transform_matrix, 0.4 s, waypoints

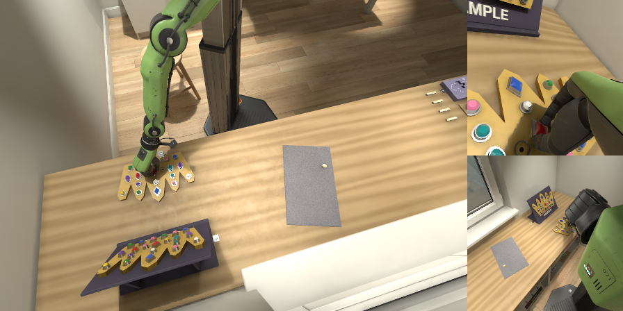R -193 -639 27, 3 1 -100, -39 -92 -2, 6, tips 14 32 125, 15 62 126, 6 45 64, -11 42 57. Base. Camera 202 -855 882, -12 40 -91, 96 29 0
matrix: 0.920 -0.392 0.026 -0.193 -0.392 -0.920 0.005 -0.639 0.022 -0.015 -1.000 0.027; gripper: 0.006; thumb: 0.014 0.032 0.125; index: 0.015 0.062 0.126; middle: 0.006 0.045 0.064; ring: -0.011 0.042 0.057
base: 0.000 0.000 0.000

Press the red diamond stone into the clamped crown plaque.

matrix: 0.925 -0.380 0.020 -0.187 -0.380 -0.925 0.009 -0.641 0.015 -0.016 -1.000 0.037; gripper: 0.010; thumb: 0.015 0.029 0.125; index: 0.015 0.065 0.126
